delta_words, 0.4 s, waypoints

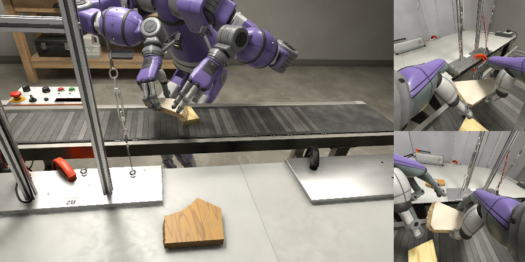R -86 377 696, 33 93 -19, -40 -5 -92, 52, tips 16 12 125, 24 79 125, 7 77 125, -10 43 56. L -19 351 678, -47 88 11, 27 2 96, 96, tips 15 10 124, 24 -103 125, 6 -104 125, -10 -40 66. Camera 472, 3 57 82, 100 -6 0

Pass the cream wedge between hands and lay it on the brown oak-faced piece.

R right 0 tipaway 0 close 15t504545486i497476494m499478493r500500500 L left 27 down 27 away 5 cw 3t500501500i500500500r500500500
